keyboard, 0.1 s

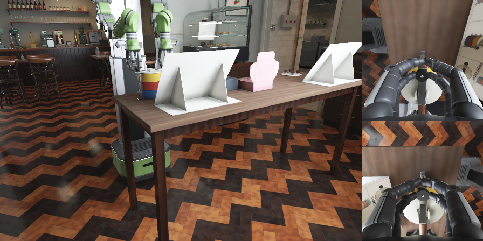R -255 167 1286, 0 100 -1, -51 1 86, 0, tips 18 -8 142, 18 4 141, -18 20 146, -18 -19 146. L -90 170 1384, 0 100 0, 51 0 -86, 0, tips 18 8 142, 18 -3 139, -18 -20 146, -18 18 146. Base. Camera 1160, -1 34 94, 100 2 0

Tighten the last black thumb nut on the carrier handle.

R> w4 e13 z19 L> s4 e13 z20
